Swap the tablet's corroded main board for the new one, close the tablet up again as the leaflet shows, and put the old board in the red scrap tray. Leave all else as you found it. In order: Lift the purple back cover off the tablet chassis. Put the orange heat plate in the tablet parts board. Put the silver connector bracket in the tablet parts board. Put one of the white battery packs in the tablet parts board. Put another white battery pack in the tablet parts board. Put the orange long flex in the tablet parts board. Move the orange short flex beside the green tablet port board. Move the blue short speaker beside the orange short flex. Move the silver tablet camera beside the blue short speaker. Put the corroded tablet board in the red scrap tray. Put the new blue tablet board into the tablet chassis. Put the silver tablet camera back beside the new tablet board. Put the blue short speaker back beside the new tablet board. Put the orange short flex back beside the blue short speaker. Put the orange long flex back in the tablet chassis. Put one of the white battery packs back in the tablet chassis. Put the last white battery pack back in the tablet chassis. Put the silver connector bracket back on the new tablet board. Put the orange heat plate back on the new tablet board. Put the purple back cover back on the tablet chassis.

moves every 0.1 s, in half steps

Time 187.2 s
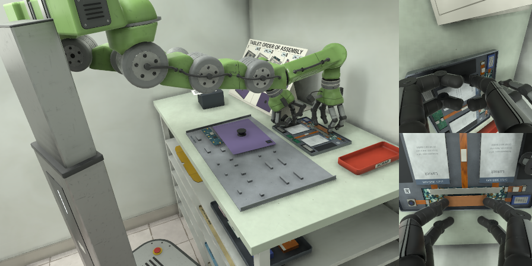C527 R604629496500600500469500595056t519465646i518538647m482530646r482470646e533564465 L577629509546589503587454517000t500500647i518489608m482489608r482511608e473557507

Rt500506499i500491498m500498499r500502499
Rt500512498i500482497m500488498r500512498 Lt500501501
Rt500519496i500473494m500479495r500521495
Rt500520495i500471493m500481495r500519495
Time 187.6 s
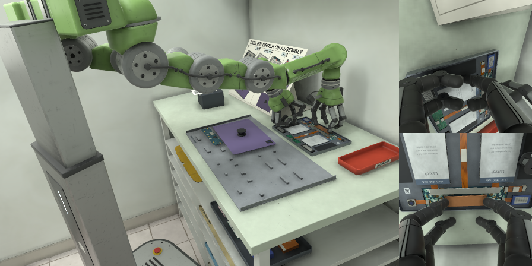C527 R605629495500600500469500595056t519465646i518538646m482522644r482478644e533564465 L577629509546589503587454517000t500500647i518489608m482489608r482511608e473557507

hold
Rm500496499r500504499
hold
Rm500501501r500499501 Lt501500501
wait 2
Rt500518495i500472493m500501500r500499500
hold
R496496499i500473493m500502500r500498500
hold
